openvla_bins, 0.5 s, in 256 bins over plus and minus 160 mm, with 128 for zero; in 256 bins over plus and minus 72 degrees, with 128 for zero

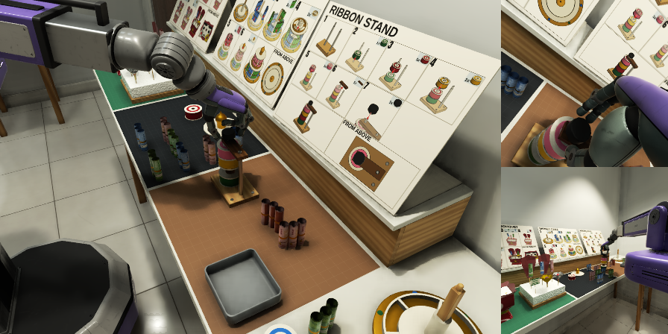R -50 -81 850, -1 79 62, 92 -24 32, 40, tips 15 20 122, 24 76 123, 7 75 123, -8 31 75, -18 32 68. Base. Camera 616, 0 -79 -61

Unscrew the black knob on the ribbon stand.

128 128 128 128 207 190 110 128 128 128 128 128 128 128 128 128 128 128 129 129 128 130 128 128 128
